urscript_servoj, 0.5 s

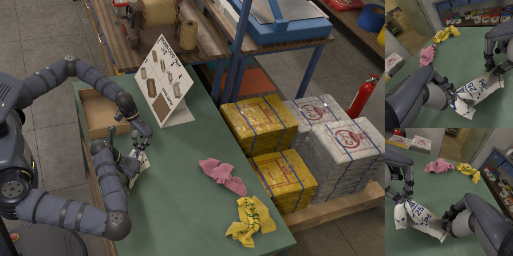R joints 87 36 -87 127 51 -97 120, 483 -80 979, 9 25 -96, 89 -46 -4, 0, tips 16 34 125, 23 50 126, 7 48 126, -10 43 56, -22 42 51. L joints 91 36 -92 98 88 -51 31, 551 27 979, -20 -20 -96, -80 60 4, 0, tips 17 -33 125, 24 -49 125, 5 -48 126, -10 -43 56, -22 -42 51. Torso joints 667. Base. Camera 226 -1037 2270, 33 62 -72, 93 -36 11
servoj([1.5180, 0.6295, -1.5165, 2.2098, 0.8974, -1.6882, 2.0945]) # right
rq_move(255) # right
set_thumb([0.016, 0.034, 0.125]) # right
set_index([0.023, 0.050, 0.126]) # right
set_middle([0.007, 0.048, 0.126]) # right
set_ring([-0.010, 0.043, 0.056]) # right
set_little([-0.022, 0.042, 0.051]) # right
servoj([1.5874, 0.6318, -1.5977, 1.7061, 1.5353, -0.8899, 0.5471]) # left
rq_move(254) # left
set_thumb([0.017, -0.033, 0.125]) # left
set_index([0.024, -0.049, 0.125]) # left
set_middle([0.005, -0.048, 0.126]) # left
set_ring([-0.010, -0.043, 0.056]) # left
set_little([-0.022, -0.042, 0.051]) # left
set_torso([0.667])
set_base([0.000, 0.000, 0.0000])

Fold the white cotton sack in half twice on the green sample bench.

servoj([1.5245, 0.7864, -1.4302, 2.3231, 1.1711, -1.4907, 1.8179]) # right
set_thumb([0.017, 0.061, 0.114]) # right
set_index([0.021, 0.038, 0.120]) # right
set_middle([0.005, 0.036, 0.119]) # right
set_ring([-0.010, 0.043, 0.055]) # right
set_little([-0.021, 0.041, 0.051]) # right
servoj([1.7040, 0.7277, -1.6496, 2.0790, 1.4138, -1.1023, 1.2088]) # left
rq_move(255) # left
set_thumb([0.018, -0.058, 0.115]) # left
set_index([0.020, -0.038, 0.120]) # left
set_middle([0.005, -0.036, 0.119]) # left
set_little([-0.021, -0.041, 0.051]) # left
set_torso([0.668])
set_base([0.000, 0.000, 0.0001])
